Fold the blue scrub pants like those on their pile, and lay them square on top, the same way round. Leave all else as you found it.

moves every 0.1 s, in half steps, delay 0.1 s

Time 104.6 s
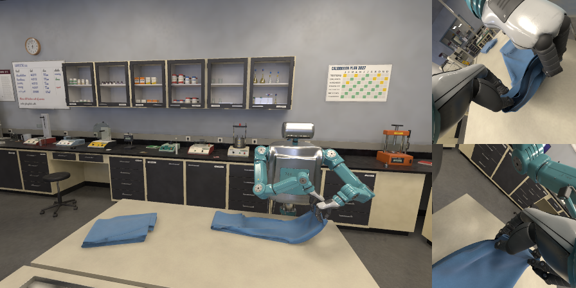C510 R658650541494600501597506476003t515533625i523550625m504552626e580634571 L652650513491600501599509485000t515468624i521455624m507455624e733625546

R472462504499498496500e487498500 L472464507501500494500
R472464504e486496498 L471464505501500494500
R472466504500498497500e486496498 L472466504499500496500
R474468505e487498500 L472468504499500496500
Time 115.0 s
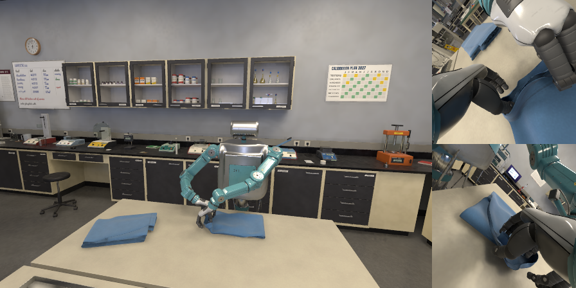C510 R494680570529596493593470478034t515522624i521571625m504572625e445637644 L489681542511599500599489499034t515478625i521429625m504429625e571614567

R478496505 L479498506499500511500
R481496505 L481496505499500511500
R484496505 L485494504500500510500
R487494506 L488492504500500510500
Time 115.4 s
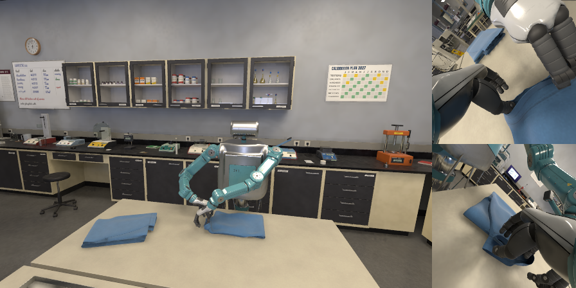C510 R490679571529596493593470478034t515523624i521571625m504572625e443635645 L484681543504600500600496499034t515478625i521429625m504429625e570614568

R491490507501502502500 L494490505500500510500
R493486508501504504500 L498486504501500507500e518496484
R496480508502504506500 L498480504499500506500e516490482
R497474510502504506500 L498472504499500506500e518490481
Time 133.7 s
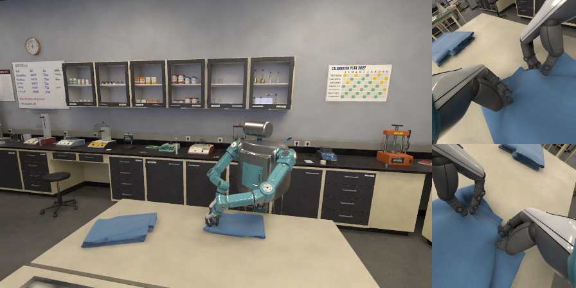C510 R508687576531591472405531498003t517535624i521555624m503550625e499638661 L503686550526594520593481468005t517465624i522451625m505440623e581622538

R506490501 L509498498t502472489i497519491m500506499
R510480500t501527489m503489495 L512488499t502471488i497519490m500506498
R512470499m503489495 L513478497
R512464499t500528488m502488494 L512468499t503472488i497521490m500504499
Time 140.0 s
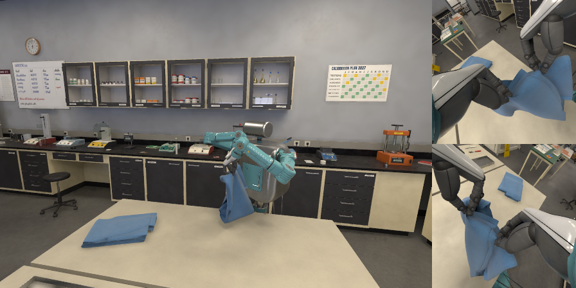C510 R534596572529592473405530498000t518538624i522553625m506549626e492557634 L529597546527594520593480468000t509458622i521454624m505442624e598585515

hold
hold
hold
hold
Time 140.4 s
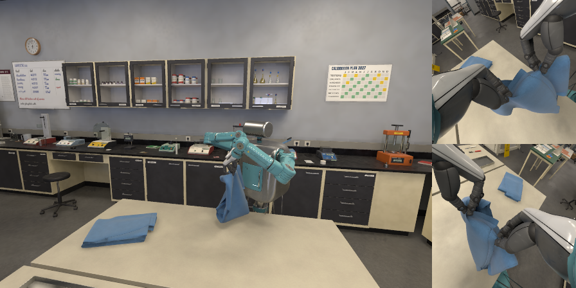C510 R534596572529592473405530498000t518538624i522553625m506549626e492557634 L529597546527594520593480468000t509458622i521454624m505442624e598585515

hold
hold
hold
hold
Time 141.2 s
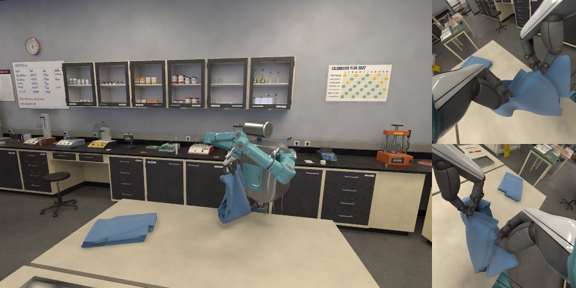C510 R534596572529592473405530498000t518538624i522553625m506549626e492557634 L529597546527594520593480468000t509458622i521454624m505442624e598585515

hold
hold
hold
hold
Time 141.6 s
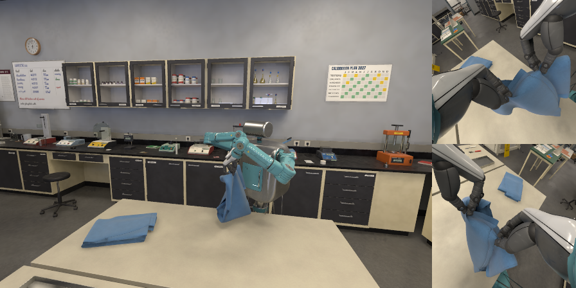C510 R534596572529592473405530498000t518538624i522553625m506549626e492557634 L529597546527594520593480468000t509458622i521454624m505442624e598585515

hold
hold
hold
hold
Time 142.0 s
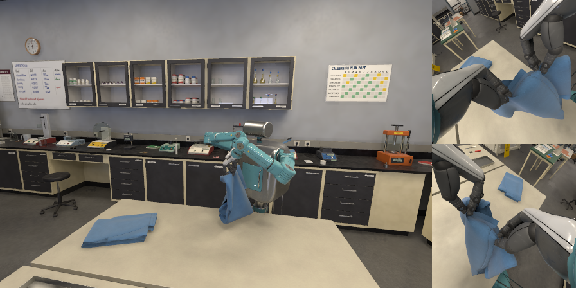C510 R534596572529592473405530498000t518538624i522553625m506549626e492557634 L529597546527594520593480468000t509458622i521454624m505442624e598585515

hold
hold
hold
hold
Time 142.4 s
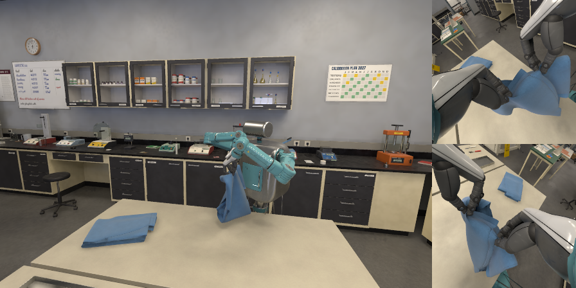C510 R534596572529592473405530498000t518538624i522553625m506549626e492557634 L529597546527594520593480468000t509458622i521454624m505442624e598585515

hold
hold
hold
hold
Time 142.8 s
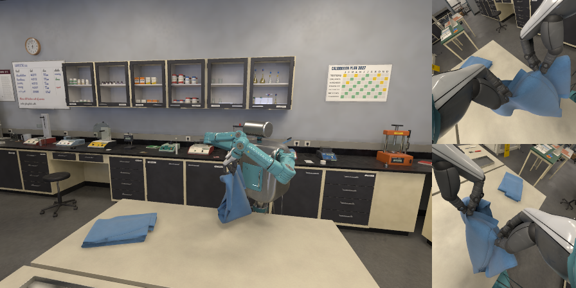C510 R534596572529592473405530498000t518538624i522553625m506549626e492557634 L529597546527594520593480468000t509458622i521454624m505442624e598585515

hold
hold
hold
hold
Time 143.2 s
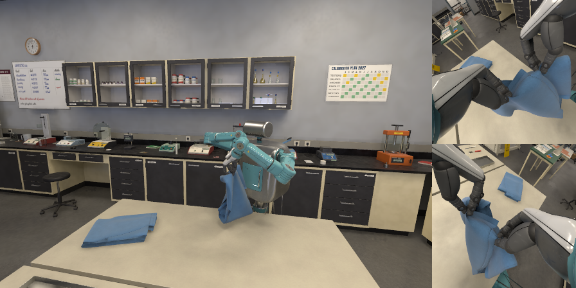C510 R534596572529592473405530498000t518538624i522553625m506549626e492557634 L529597546527594520593480468000t509458622i521454624m505442624e598585515

hold
hold
hold
hold
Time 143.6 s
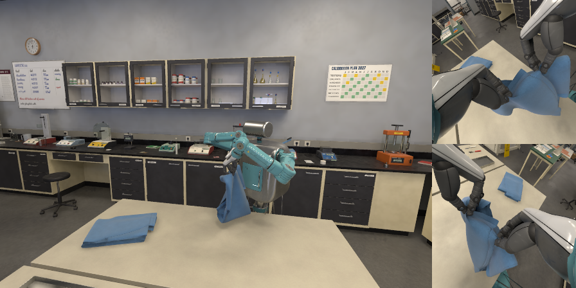C510 R534596572529592473405530498000t518538624i522553625m506549626e492557634 L529597546527594520593480468000t509458622i521454624m505442624e598585515

hold
hold
hold
hold
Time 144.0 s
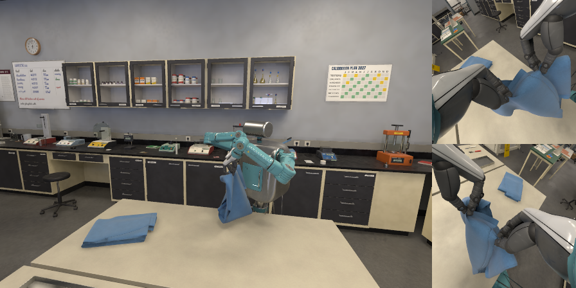C510 R534596572529592473405530498000t518538624i522553625m506549626e492557634 L529597546527594520593480468000t509458622i521454624m505442624e598585515

hold
hold
hold
hold
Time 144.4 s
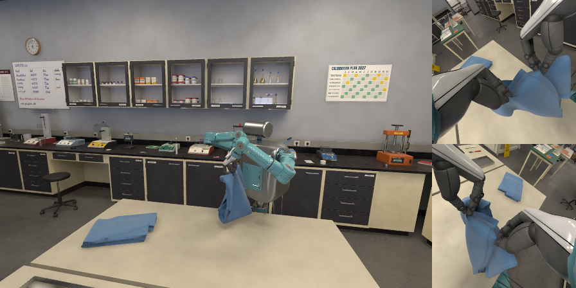C510 R534596572529592473405530498000t518538624i522553625m506549626e492557634 L529597546527594520593480468000t509458622i521454624m505442624e598585515

hold
hold
hold
hold
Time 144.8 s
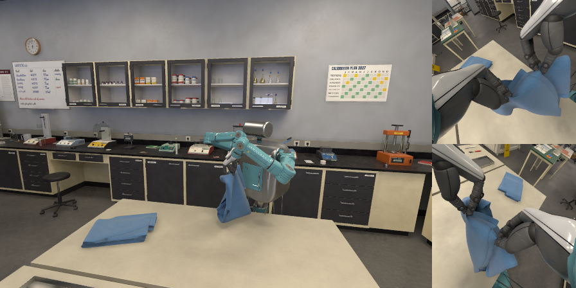C510 R534596572529592473405530498000t518538624i522553625m506549626e492557634 L529597546527594520593480468000t509458622i521454624m505442624e598585515

hold
hold
hold
hold
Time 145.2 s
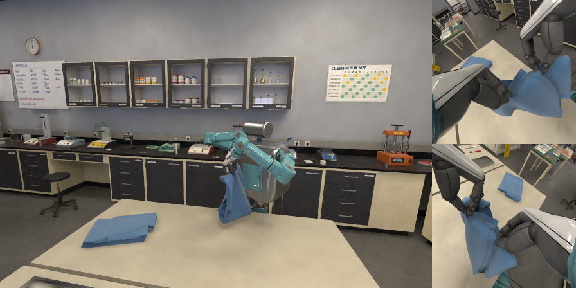C510 R534596572529592473405530498000t518538624i522553625m506549626e492557634 L529597546527594520593480468000t509458622i521454624m505442624e598585515

hold
hold
hold
hold
hold
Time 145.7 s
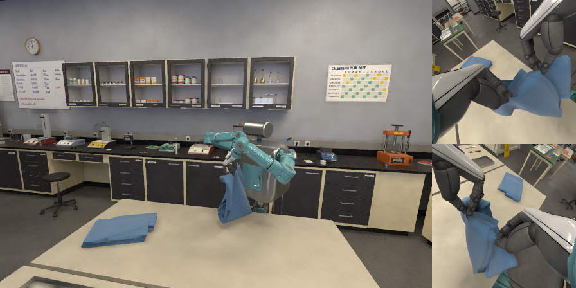C510 R534596572529592473405530498000t518538624i522553625m506549626e492557634 L529597546527594520593480468000t509458622i521454624m505442624e598585515

hold
hold
R497498505500496500500 L502498503500498500500
R495496509500492500500e492490516 L503498508499496498500
R493496513500488500500e487486526 L503498510499492498500
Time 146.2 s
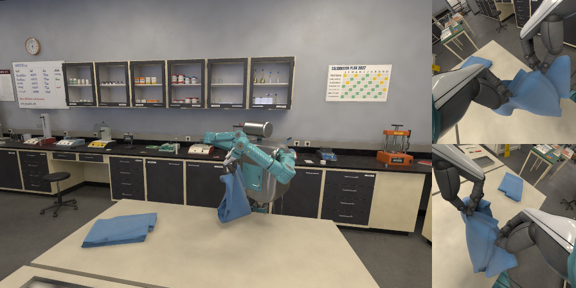C510 R534596573529592473405530497000t518538624i522553625m506549626e491557634 L530596546527594520593480469000t509458622i521454624m505442624e598585515

R491496515498486501500e488484527 L503496513500492497500
R490496516500484500500e485486532 L506496513502490499500
R488496517500484500500e483490534 L506496518500488497500
R488494520500482500500e484486538 L508496519500488497500
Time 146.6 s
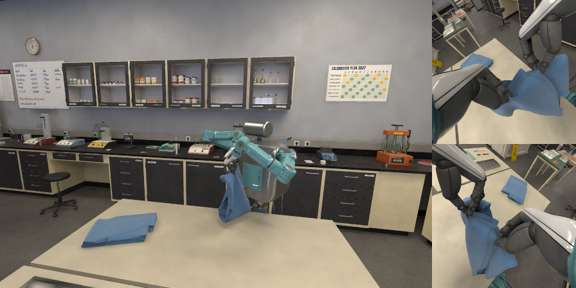C510 R532596576532592476405529486000t518538624i522553625m506548626e488554641 L531596549527594522595479475000t509458622i521454624m505442624e599584514

R486494521500480500500e483494536 L507494522502488496500
R485494522500478500500e479504537 L507494522502486496500
R485494522498476501500 L507494525500484497500
R485494522498474501500 L508494527500484497500
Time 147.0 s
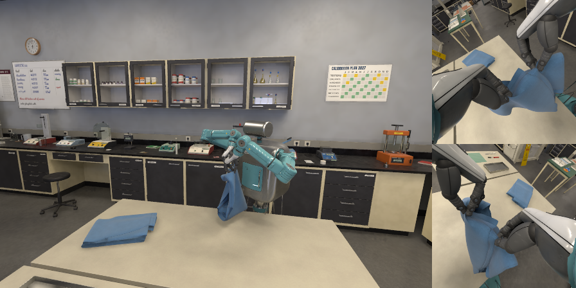C510 R529595580535592480408529474000t518538624i522553625m506548626e485553647 L532595553527593525596477483000t509458622i521454624m505442624e599583514

R485492522500474500500 L509494528502484496500
R483492524500472500500 L508494529502482496500
R480494523500472500500 L508494532502482496500
R480494523500470500500 L509492534501482494500
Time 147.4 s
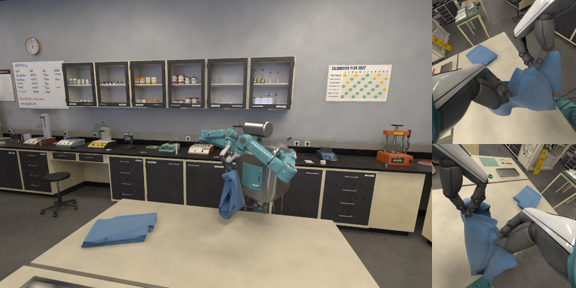C510 R525594586537592488416528454000t519538624i522553625m506548626e480558657 L534594560526592529597474496000t509458622i521454624m505442624e599581514

R483492524500470500500 L510492535501482494500
R483492524497470500500 L509494537502480496500
R483494524499470498500 L510494538502480496500
R482492522500468500500 L508492539501480494500
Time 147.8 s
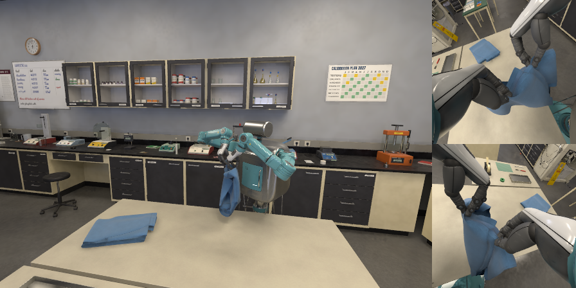C510 R522592590539592494426527439000t519538624i522553625m506548626e477561663 L536593567525591533595471508000t509458622i521454624m505442624e597580515

R483492521498468501500 L507492541501480494500
R485492520498468501500 L507494541501480494500
R485492520500470500500 L508494542502480496500
R486492518500470500500 L508494542502480496500
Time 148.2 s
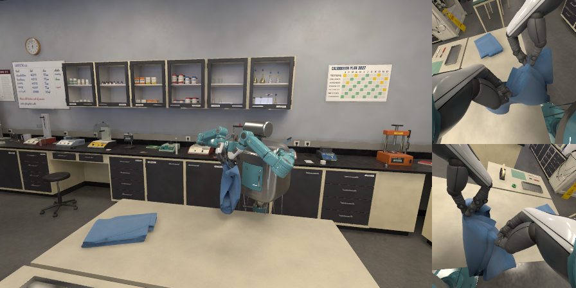C510 R519591595538592503442526423000t519538624i522553625m506548626e475565670 L537591575523590537592468522000t509458622i521454624m505442624e593576517

R486492518500468500500 L505492542502480496500
R486492518500468500500 L503492543501482494500
R488494517500470500500 L503492543501482494500
R490494516498472501500 L505494542502482496500
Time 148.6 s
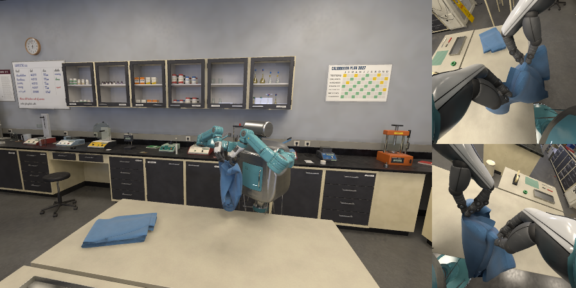C510 R515590600536592512463526411000t519538624i522553625m506548626e474569675 L538590586520589541586464536000t509458622i521454624m505442624e587570521

R491492515498472501500e498504514 L504494540502482496500
R491492515500472500500 L501494540502482496500
R493494513500472500500 L501494540502482496500
R493494513500474500500 L501494537500484497500
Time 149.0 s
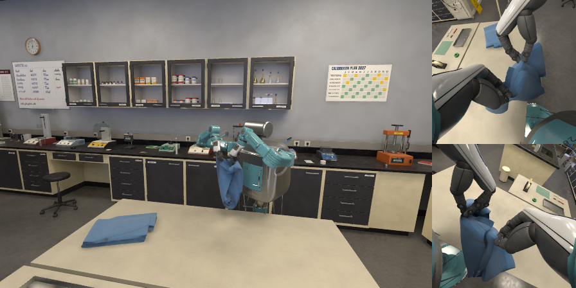C510 R514589603533593518480525405000t519538624i522553625m506547626e474570677 L539589593517588544581462545000t509458622i521454624m505442624e583566524

R494494512500476500500 L500494536499484496500
R496494511500478500500 L499494534502486496500e487462526
R496494511500478500500 L499494531502486496500e498456520
R497494510500480500500 L499494528500488497500e499456521
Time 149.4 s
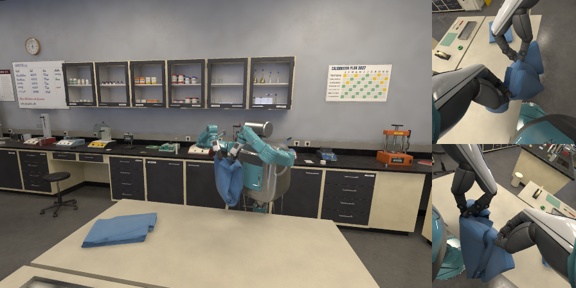C510 R512587606529593523499525403000t519538624i522553625m506547626e473572677 L538588602514587547573459555000t509458622i521454624m505442624e579558531

R497496510500482500500 L500496526500488497500e496466521
R499496508500484500500 L499496524502490499500e498470520
R498496507500486500500 L499496521502492499500e500474516
R499496506500488503500 L499496518500492497500e495480517
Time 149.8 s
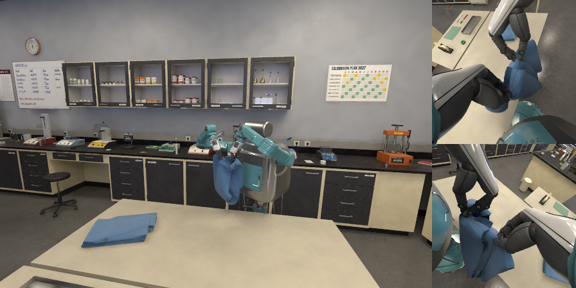C510 R511587608525593527512524404000t519538624i522553625m506547626e473573677 L538587608512587548568458560000t509458622i521454624m505442624e578551535

R499496506501490502500 L498496514500494497500e494488512
R500498503500494500500 L499498508500496500500
hold
hold
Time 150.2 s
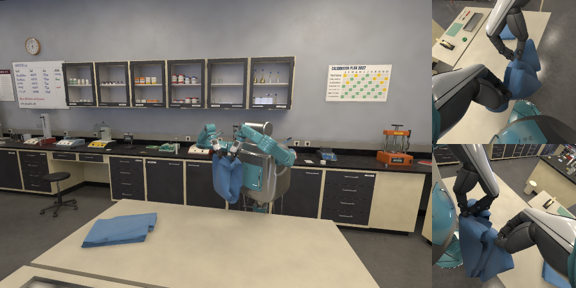C510 R511586609523593528517525405000t519538624i522553625m506547626e473573676 L538587610511587549565457563000t509458622i521454624m505442624e577549537

hold
hold
R500498500 B501498500
B502495501
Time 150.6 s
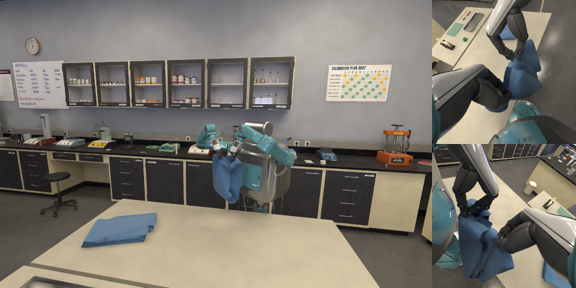C510 R511587609523593528517524404000t519538624i522553625m506547626e473573677 L538587610510587549565457563000t509458622i521454624m505442624e577549537

B504490503
B505486504
B507481504
B509477505
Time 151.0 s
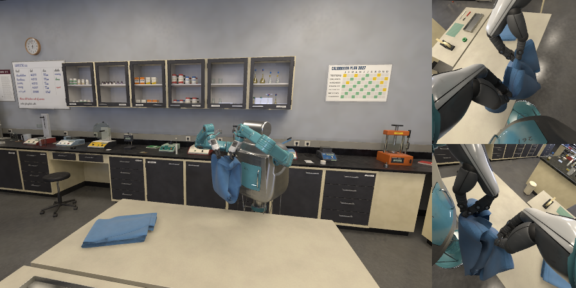C510 R508586610523593528518524405000t519538624i522553625m506547626e469573678 L535587612510587549564457563000t509458622i521454624m505442624e574549539

B511473507
B513469508
B514465509
B515461509
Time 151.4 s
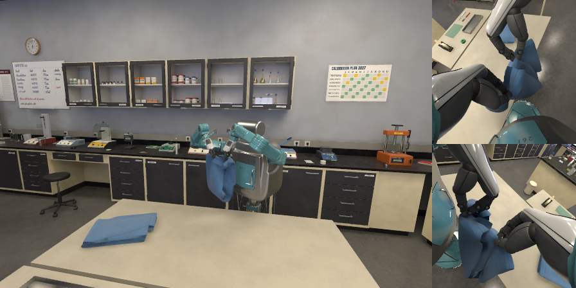C510 R495586615522593529520524405000t519538624i522553625m506547626e453573682 L522587617509587549563457565000t509458622i521454624m505442624e562549546

B516458510
B518455511
B520451512
B521448513
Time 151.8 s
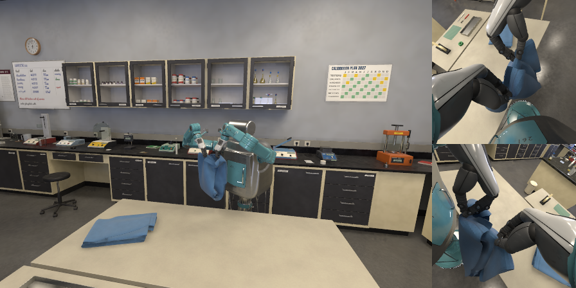C510 R478586622521593529523524406000t519538624i522553625m506547626e433573687 L505587624507587549561457567000t509458622i521454624m505442624e546549555

B522446514
B523443514
B524441514
B525439515
